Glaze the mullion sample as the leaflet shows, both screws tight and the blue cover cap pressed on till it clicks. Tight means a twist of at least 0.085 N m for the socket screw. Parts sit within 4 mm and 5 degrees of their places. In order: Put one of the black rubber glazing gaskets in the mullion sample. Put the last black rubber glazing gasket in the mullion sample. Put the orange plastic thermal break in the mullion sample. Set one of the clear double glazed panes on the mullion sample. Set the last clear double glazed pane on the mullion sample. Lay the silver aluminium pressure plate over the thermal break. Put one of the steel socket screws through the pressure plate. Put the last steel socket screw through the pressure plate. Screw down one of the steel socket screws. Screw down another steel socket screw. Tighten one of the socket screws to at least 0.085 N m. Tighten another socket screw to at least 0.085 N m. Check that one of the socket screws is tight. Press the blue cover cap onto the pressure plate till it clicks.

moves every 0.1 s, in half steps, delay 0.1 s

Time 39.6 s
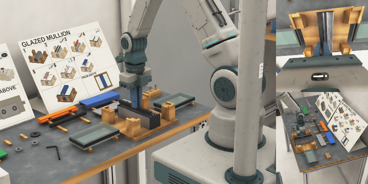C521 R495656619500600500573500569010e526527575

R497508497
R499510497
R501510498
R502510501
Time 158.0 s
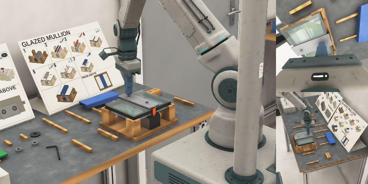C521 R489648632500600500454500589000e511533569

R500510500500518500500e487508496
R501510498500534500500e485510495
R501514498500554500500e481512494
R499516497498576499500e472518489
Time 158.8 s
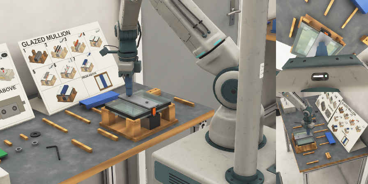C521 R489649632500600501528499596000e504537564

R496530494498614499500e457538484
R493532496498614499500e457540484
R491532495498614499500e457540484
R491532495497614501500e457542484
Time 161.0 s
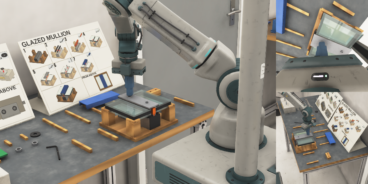C521 R490649632500600500595500469000e490548555

R489504496
R489496494499496502500
R492494497499480502500
R500494500499458502514
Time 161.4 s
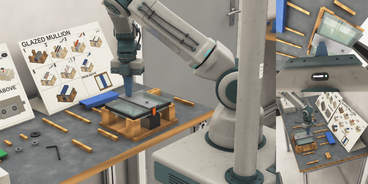C521 R488649631501600500595499470000e490547554

R501498503499426502506e520480515
R501500503500402500493
R504500501500388500500
R504500501500386500504e535470522
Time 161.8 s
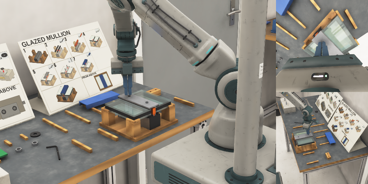C521 R488649631500600500599500516004e494543557

R502500501500384500500
R500500500500384500504
R500498500500384500500e535478522
R501500503500386500500
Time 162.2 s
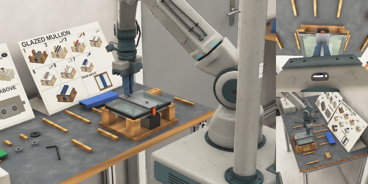C521 R488649631500600500555500583009e502537562

R500502500500394500500
R499500502499406502500e526486517
R502500501499426502500
R500500500500446500505
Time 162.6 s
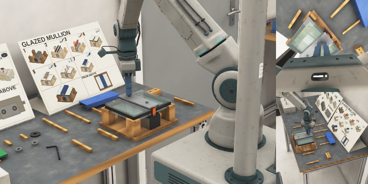C521 R489648632500600500484500599009e508534567

R500502500500466500500
R502502501500478500497
R502502501500488500500
R500500500500494500500
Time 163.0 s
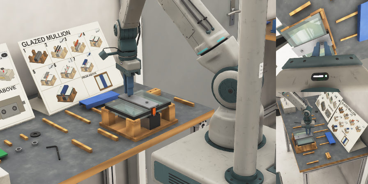C521 R489649632500600500456500590014e511533568

R500500500
hold
hold
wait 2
R500502500502500501506
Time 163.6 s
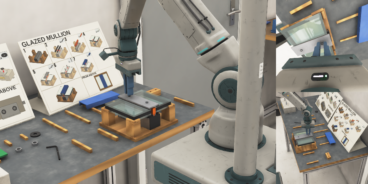C521 R489649632500600500453500588011e511533569

R502504501502502501500
R500506500
R500510500
R500510500
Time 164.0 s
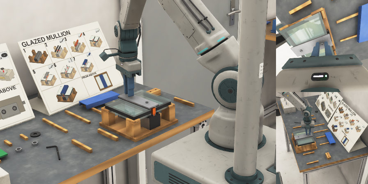C521 R489650632500600500454499589017e511533569

R500508500500500500483
R500504500
hold
hold
R501502498500504500500
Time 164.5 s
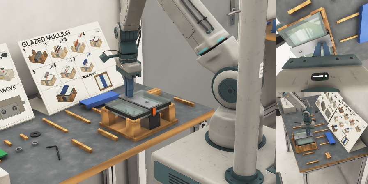C521 R489651632500600501454499589008e511534569

R501502498500522500500
R501502498500548500500
R500502500498578499500e472514482
R500502500498596499500
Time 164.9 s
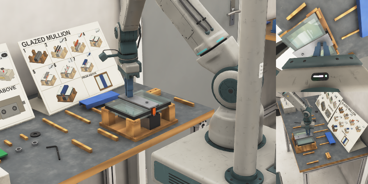C521 R489651632500600501474499597009e510534568

R500500500500600500500
R500500500500590500500
R500500500500556500500
R500500500500522500500
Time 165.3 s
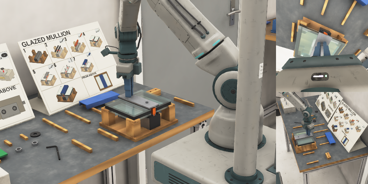C521 R489651632500600500538500593009e504537564

hold
hold
R500500500500528500500e486508491
R500500500500554500500
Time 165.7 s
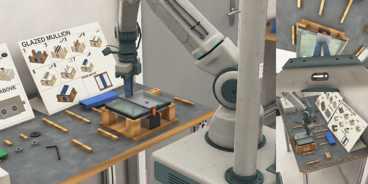C521 R489651632500600500543500590008e503537564

R500500500500568500500
R500502500500564500500
R501502498500542500500
R500502500500518500500
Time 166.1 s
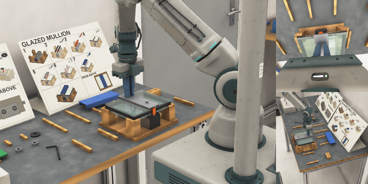C521 R489651632500600500577500564009e499540561

hold
hold
R500502500500500500515
R500502500500500500509
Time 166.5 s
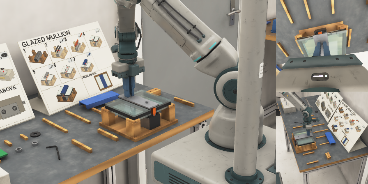C521 R489651632500600500579500561009e499540561

hold
hold
R500498500
R503488499500496500500e500498494
R506480496500490500500
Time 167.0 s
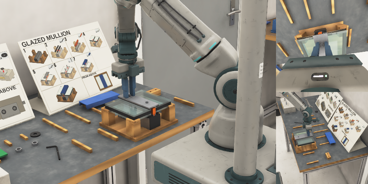C521 R489651632500600500579500561018e498540561

R516484482500466500500
R528494467500440500500
R540500454500414500500
R547498448500400500500e561450493
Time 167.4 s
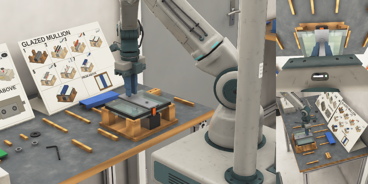C521 R492648628500600500564500577018e503536559

R545496452500404500500e559456492
R539498458500416500500e550464495
R529500470501436498500e539474498
R522502478501454498500e527482501
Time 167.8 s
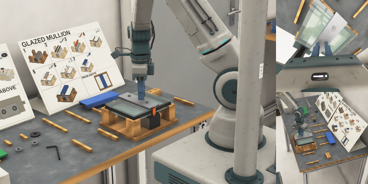C521 R501648619499600501503499600018e515526558

R513502485498470499500e516492501
R507502492498482499500
R506504496500492500500
R503506499
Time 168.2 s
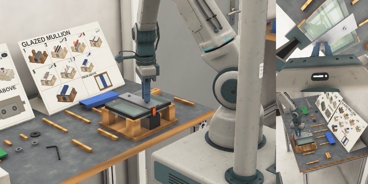C521 R504648615500600500478500598018e519524558

hold
hold
hold
hold
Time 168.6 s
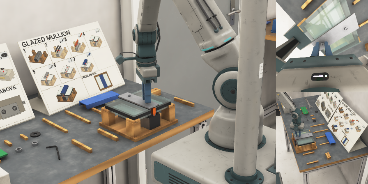C521 R504649615500600501477499597018e519524558

R499504502498500499500
R501508504
R501508503
R502506501500500500482
hold
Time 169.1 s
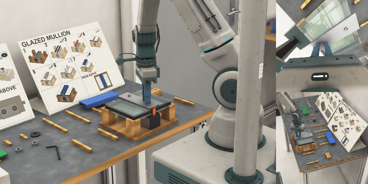C521 R504650616500600500477500597018e518525560

hold
hold
R499502502500502500500
R499502502500522500500
R499502502500548500500
